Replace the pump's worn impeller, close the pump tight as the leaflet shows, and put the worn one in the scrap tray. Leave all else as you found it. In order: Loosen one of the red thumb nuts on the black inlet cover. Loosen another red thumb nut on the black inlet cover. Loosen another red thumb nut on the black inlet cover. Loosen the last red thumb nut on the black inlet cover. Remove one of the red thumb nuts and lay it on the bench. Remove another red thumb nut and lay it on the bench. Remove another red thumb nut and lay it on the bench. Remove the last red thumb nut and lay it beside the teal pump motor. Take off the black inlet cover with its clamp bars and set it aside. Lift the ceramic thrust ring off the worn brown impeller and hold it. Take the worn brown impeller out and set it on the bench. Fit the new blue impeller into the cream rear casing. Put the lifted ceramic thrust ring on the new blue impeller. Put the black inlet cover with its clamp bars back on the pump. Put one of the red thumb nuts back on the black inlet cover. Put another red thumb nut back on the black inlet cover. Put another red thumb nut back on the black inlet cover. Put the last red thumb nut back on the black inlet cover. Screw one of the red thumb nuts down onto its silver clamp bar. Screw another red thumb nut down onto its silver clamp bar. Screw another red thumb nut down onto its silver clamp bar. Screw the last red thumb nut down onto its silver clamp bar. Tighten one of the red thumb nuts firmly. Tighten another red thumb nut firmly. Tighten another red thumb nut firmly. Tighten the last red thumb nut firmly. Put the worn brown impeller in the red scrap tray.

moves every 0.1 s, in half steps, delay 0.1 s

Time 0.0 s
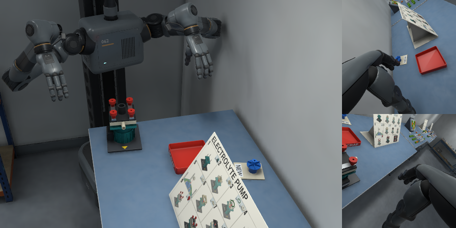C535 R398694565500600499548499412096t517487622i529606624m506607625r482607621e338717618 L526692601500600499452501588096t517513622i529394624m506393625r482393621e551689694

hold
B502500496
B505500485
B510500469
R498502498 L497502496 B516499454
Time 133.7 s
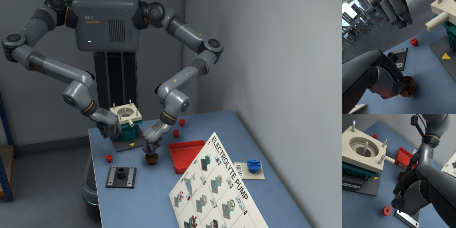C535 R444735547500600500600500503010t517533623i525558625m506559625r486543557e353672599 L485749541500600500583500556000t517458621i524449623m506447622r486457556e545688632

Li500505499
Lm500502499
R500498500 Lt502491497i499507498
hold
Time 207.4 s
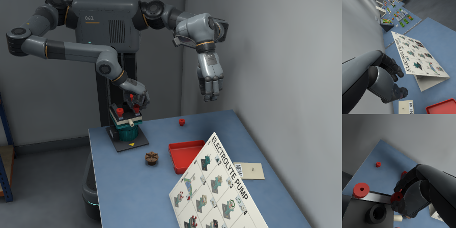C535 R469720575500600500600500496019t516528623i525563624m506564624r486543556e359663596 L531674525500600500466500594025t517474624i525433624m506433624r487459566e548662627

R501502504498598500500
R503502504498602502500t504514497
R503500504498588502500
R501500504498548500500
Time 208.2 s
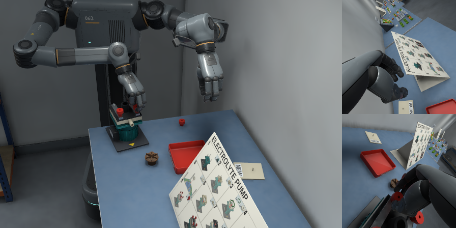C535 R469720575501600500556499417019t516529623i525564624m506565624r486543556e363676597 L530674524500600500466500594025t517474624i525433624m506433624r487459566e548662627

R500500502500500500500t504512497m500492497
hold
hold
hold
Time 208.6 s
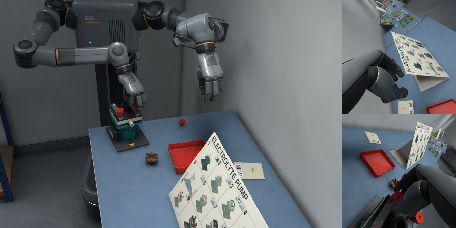C535 R469720575502600500555499417019t516529623i525564624m506565624r486543556e363676597 L530674524500600500466500594025t517474624i525433624m506433624r487459566e548662627

R503500504500496502500t502509498i500495499m500494498
R503500504501494504500t501503500i500498500m500498500
R503500504501494504500t500499500i500501500m500501500
R503502504500494502500t500499500i500501500m500501500
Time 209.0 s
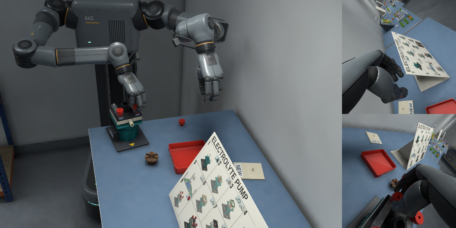C535 R469720575501600500557499418020t517528624i525564625m506565625r486543556e363676597 L530674524500600500466500594025t517474624i525433624m506433624r487459566e548662627

R501502504500494500500t500498500i500502500m500502500
R500500502500494502500t500498500i500503500m500502500
R500496500500494502500t500494500i501507500m500505500r500499502
R500490500500494500500t500492500i501509500m500508499r500498506
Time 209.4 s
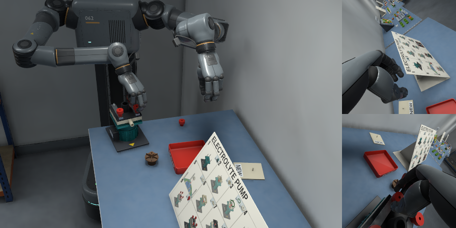C535 R470720576500600500560500420024t516526624i525566625m506568625r486543556e363676597 L531674525500600500466500594025t517474624i525433624m506433624r487459566e548662627

R502476502r500497506
R511464506500498500500m500503500r500498506
R537470519500494500500r500499505 L498500500
R568484535500490500500r500500504
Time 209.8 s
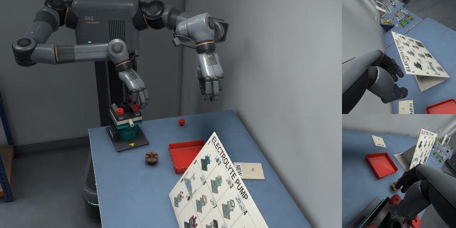C535 R471715577500600500563500422040t516519624i526575625m506576624r487540563e364674596 L530674525500600500466500594025t517474624i525433624m506433624r487459566e548662627

R590492545500486500500e584490492 L502500500
R598498548500486500500e592488497
R598508550498486500500e594496504
R594522549498484500500e589504511
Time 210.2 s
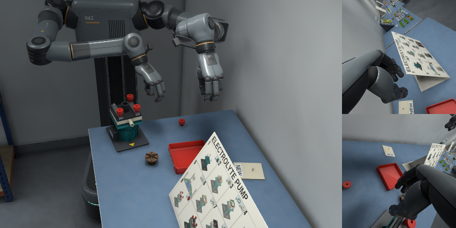C535 R491713587500600500570501429040t516518624i526575625m506575625r487540566e385672595 L531674524500600500466500594025t517474624i525433624m506433624r487459566e548662627

R581546543500484498500e573516516
R568572536500486498500
R550590527500486498500
R535600517500486498500
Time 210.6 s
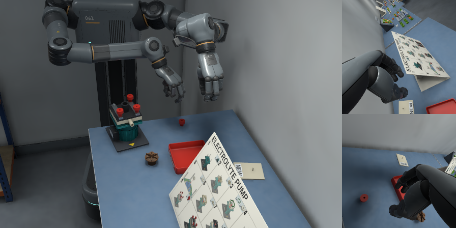C535 R507723595499600500577501437040t516518624i526575625m506575625r487540566e397675598 L531674525500600500466500594025t517474624i525433624m506433624r487459566e548662627

R520600509500486498500
R509594507500488498500e508522511
R503578504500490498500e509502505
R500556500500492498500e505504503
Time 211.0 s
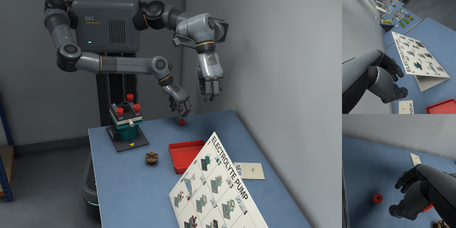C535 R513746597499600500584501446040t516518624i526575625m506575625r487540566e403682602 L530674524500600500466500594025t517474624i525433624m506433624r487459566e548662627

R500530500 L500500502
R498510500
hold
hold
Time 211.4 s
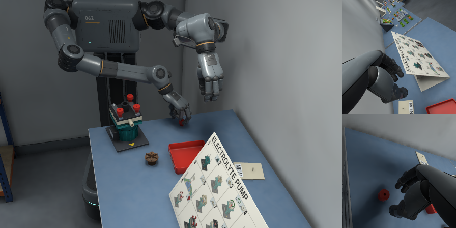C535 R513752598500600500585500448040t516518624i526575625m506575625r487540566e403683603 L531674525500600500466500594025t517474624i525433624m506433624r487459566e548662627

hold
hold
R508510513t501506500i499494500m500495500
R516520524
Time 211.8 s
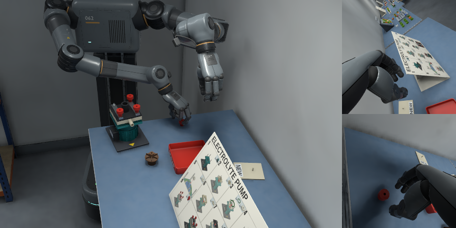C535 R513752598500600500585500448040t516519624i526575625m506575625r487540566e403683603 L530674525500600500466500594025t517474624i525433624m506433624r487459566e548662627

R516524528i499494500m500494500
R514524524t500504500i499494500m500494500
R508522515t500504500i499494500m500494500
R503516506t500504500i499494500m500494500
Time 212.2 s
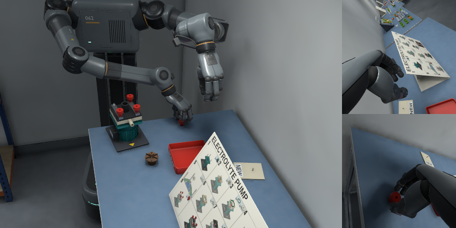C535 R516757603500600500585500448026t517525624i525567625m506567625r487540566e407687606 L531674525500600500466500594025t517474624i525433624m506433624r487459566e548662627

Rt500504500i499494500m500494500
R500502502500498500500t500499500m500499500
Rt500506499i500497499m500497499
R498502500t501512497i500496498m500496498r500500497
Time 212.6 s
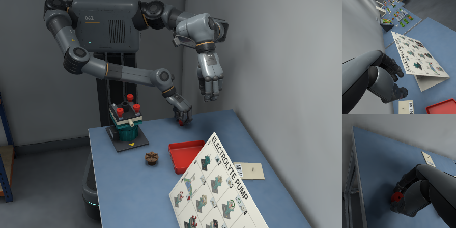C535 R517758604500600500586500449021t517525624i525562625m506564625r487540566e408688606 L530674525500600500466500594025t517474624i525433624m506433624r487459566e548662627

Rt501515496i500496498m500495497
Rt501511497m500496498r500500497
R500496500m500495498r500500497
R500476500t501509498r500500497
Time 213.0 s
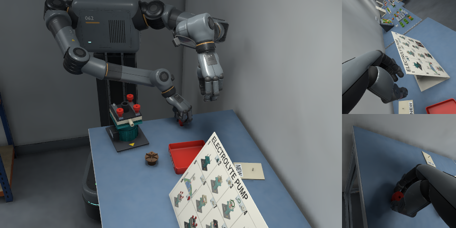C535 R516759604500600500586500449019t517528623i525563625m506564625r487540563e408688606 L530674525500600500466500594025t517474624i525433624m506433624r487459566e548662627

R500454500500498500500r500500497
R498438498500486500500e491448477
R496428499500472500500r500501497e488430471
R490412497500460500500e475420469
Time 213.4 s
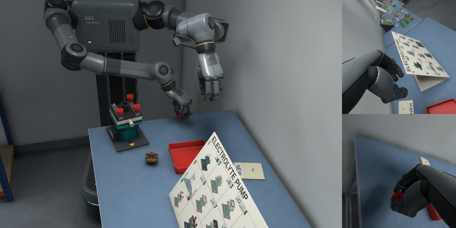C535 R516748603500600500589500455019t517528623i525562625m506564625r487540560e406682604 L531674525500600500466500594025t517474624i525433624m506433624r487459566e548662627

R481398495502452500500t501512497i500494498m500494498r500501498
R466390491502446500500t501513496m500493497r500501498
R452394489500444500500t501514496i499493498
R433406484500444500500r500501499
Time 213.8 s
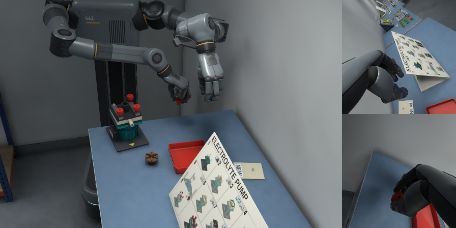C535 R511726602500600500600500490018t517528623i525562624m506564624r487542557e399665597 L531674525500600500466500594025t517474624i525433624m506433624r487459566e548662627

R416420480502444500500
R401442476502444502500
R393462473502444502500
R387480472502444502500
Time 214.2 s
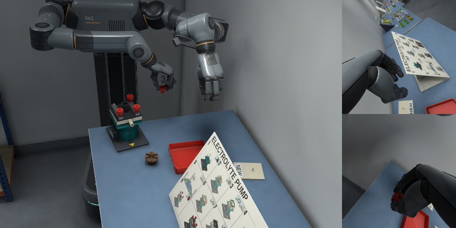C535 R492711598501600499595500531018t517528623i525562624m506564624r486542556e383657594 L531674525500600500466500594025t517474624i525433624m506433624r487459566e548662627

R385492472502444502500
R385500472502444502500e440524507
R385504472502446502500e443512508
R389508474500448502500
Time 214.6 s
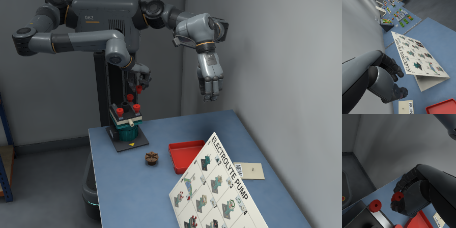C535 R467709592501600499574500567018t517528623i525562624m506564624r486542556e367663595 L530673524500600500466500594025t517474624i525433624m506433624r487459566e548662628

R399510476500452502500
R420516479502458502500
R439524485503468504500
R466528491501482504500
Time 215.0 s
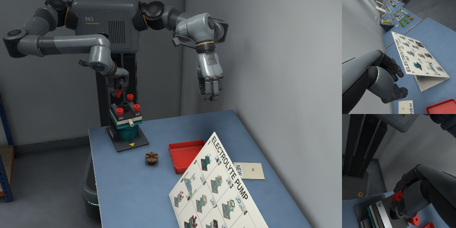C535 R447712587501600500548500587018t517528623i525562624m506564624r486542556e357666597 L530673525500600500466500594025t517474624i525433624m506433624r487459566e548663627

R488526498
R498516500
R500506500
hold
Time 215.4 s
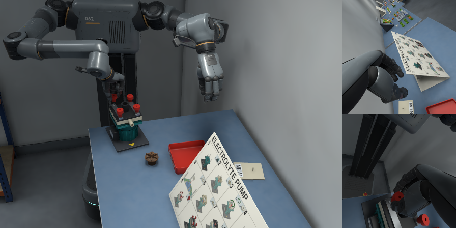C535 R444716587500600500544500590018t517528623i525562624m506564624r486542556e356668597 L531674525500600500466500594025t517474624i525433624m506433624r487459566e548663627

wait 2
R498502502
hold
R498506500
R498508500e500496500
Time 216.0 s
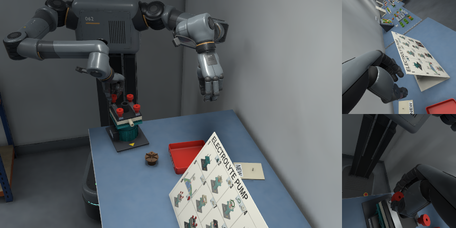C535 R444717587500600500544500590018t517528623i525562624m506564624r486542556e356669597 L531674525500600500466500594025t517474624i525433624m506433624r487459566e548663627

R500510502
R500510500
R500510500
R500510500
